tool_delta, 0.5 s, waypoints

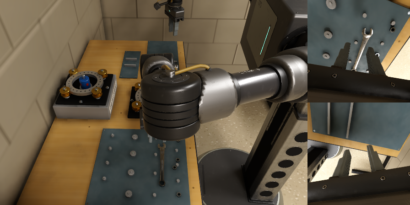R 97 567 1131, 0 100 -1, -41 0 91, 36. L 13 649 521, -1 100 0, 100 1 4, 36. Base. Camera 727, 0 68 73, 100 0 0

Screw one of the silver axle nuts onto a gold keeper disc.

R500500500 L388539505500500442492
